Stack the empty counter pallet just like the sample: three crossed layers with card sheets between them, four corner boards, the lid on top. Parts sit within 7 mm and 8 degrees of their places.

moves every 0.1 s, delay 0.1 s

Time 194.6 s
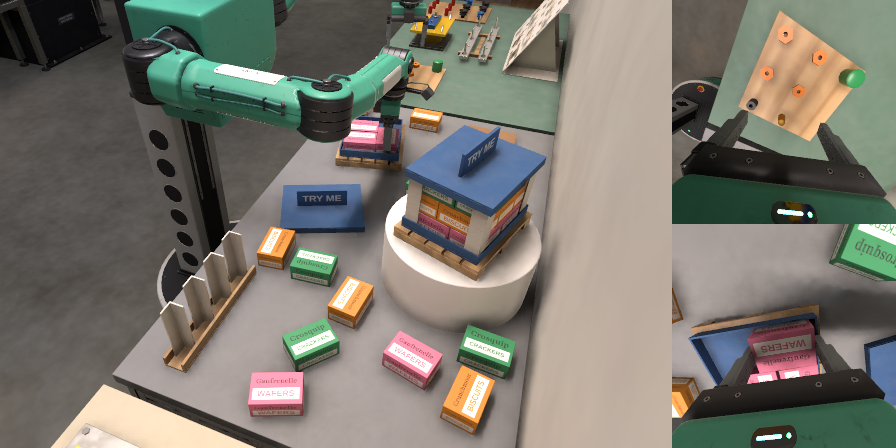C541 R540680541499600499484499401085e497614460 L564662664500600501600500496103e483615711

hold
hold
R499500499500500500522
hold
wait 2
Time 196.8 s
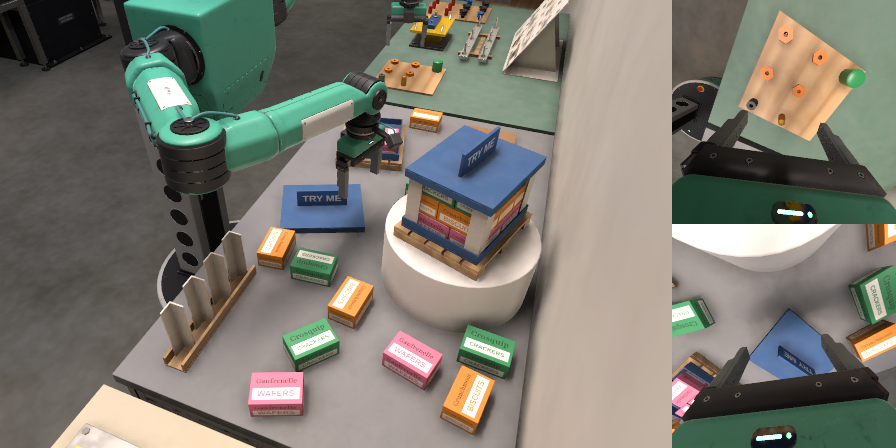C541 R516666468499600499435499424107e448605410 L564662664500600501600500496103e483615711

R480500440499513500500e454501485
R480499440499513500500e455499488
R481498440499513500500
R481500440499513500500
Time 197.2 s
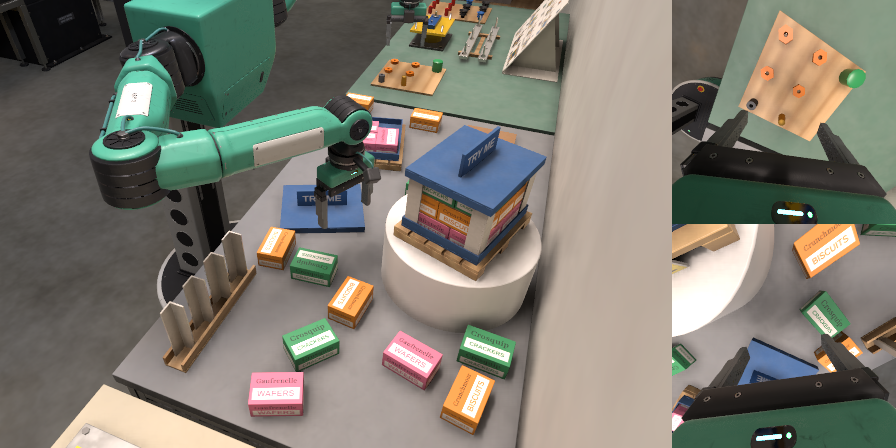C541 R507666442500600499421499439107e426606402 L564662664500600501600500496103e483615711

R480501441500513500500
R480499440500513500500
R481499440499513500500
R481499441499513500500e475500500
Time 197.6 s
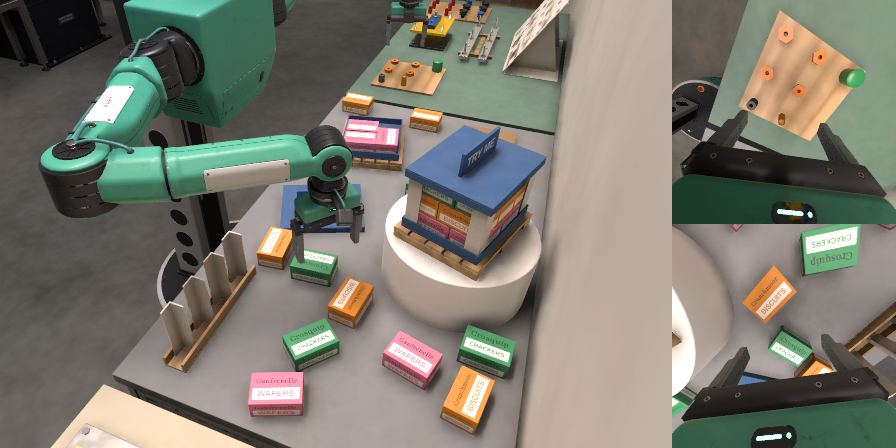C541 R499666416499600500410499456107e409609400 L564662664500600501600500496103e483615711

R481500441499513500500e478500500
R481499441499513499500e482501501
R480500440499513500500e487501501
R481499441499513500500e491501501
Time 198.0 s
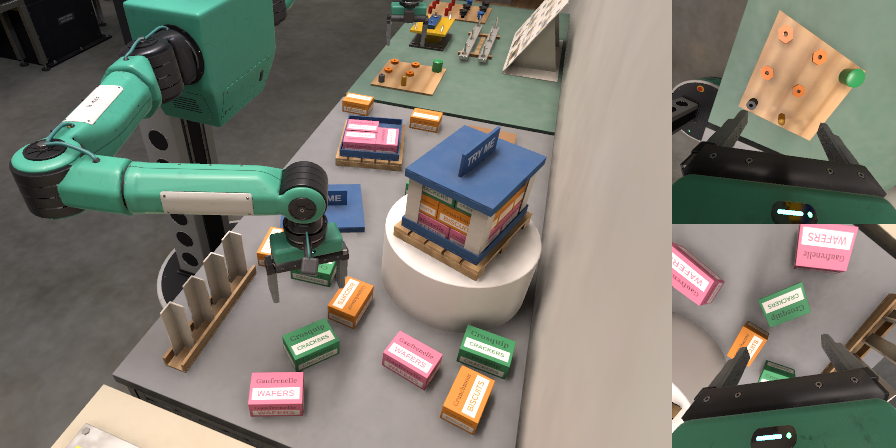C541 R490666390500600499403499475107e398609400 L564662664500600501600500496103e483614711

R482500443500513500500
R483501446499512500500
R485506454499510500500
R489515466499508499500
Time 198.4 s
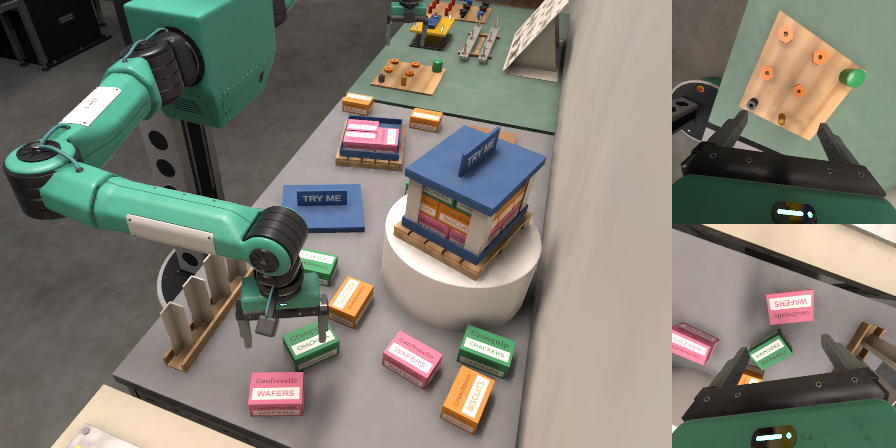C541 R482667365499600499400499493107e396610401 L564662664500600501600500496103e483615711

R493522479499505500500
R497522491
R500517499
R500510501
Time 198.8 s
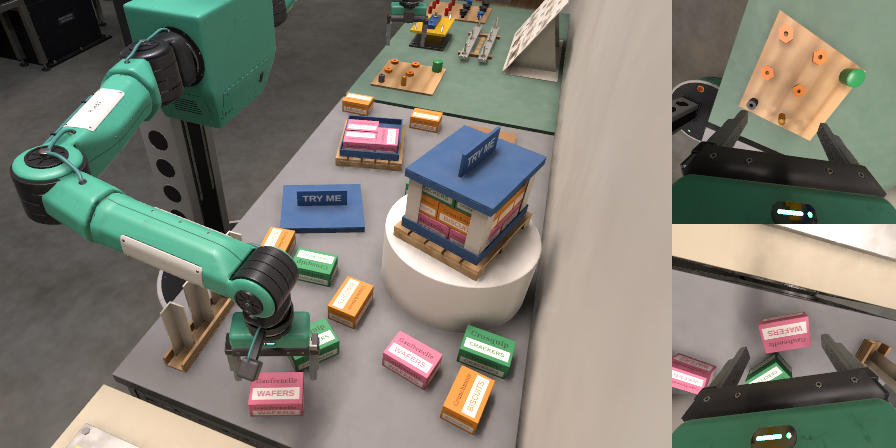C541 R479676357499600499400499499107e397612400 L564662664500600501600500496103e483615711

R499504501500500499500
hold
hold
R500499501
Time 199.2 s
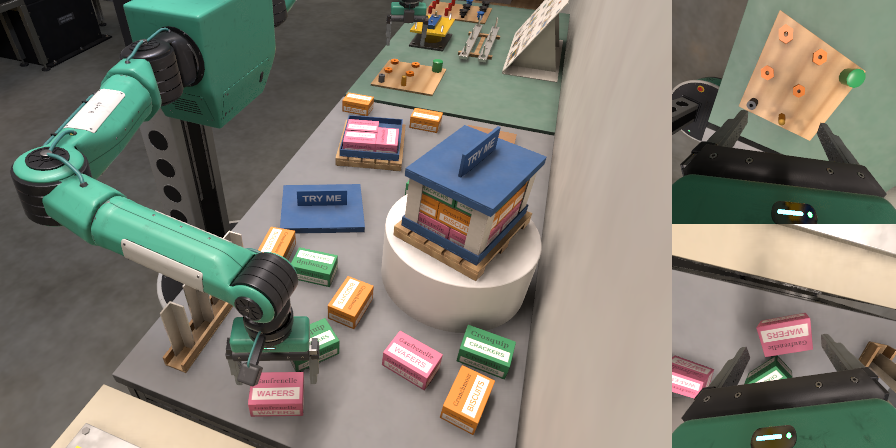C541 R479678357500600499400500499107e397612401 L564662664500600501600500496103e483615711

hold
hold
hold
R500499502
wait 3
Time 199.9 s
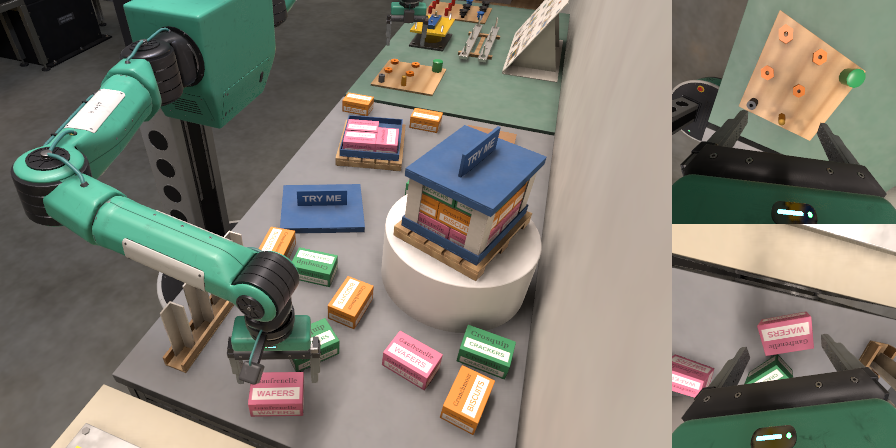C541 R479678358500600499400500499107e397612400 L564662664500600501600500496103e483615711

R497512500500500500495
R496523501
R496524501
R498517500
